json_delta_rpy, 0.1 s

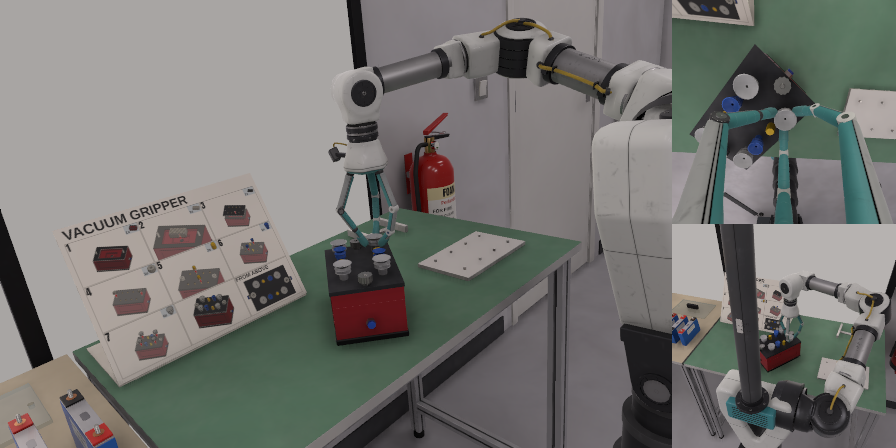R 529 50 138, 0 0 -100, -43 -90 0, 26, tips 0 -18 199, 18 10 199, -17 9 199. Base. Camera -188 721 517, 74 -59 -33, -66 -74 -13

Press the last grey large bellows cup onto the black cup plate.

{"arm": {"grip": 0.06}}
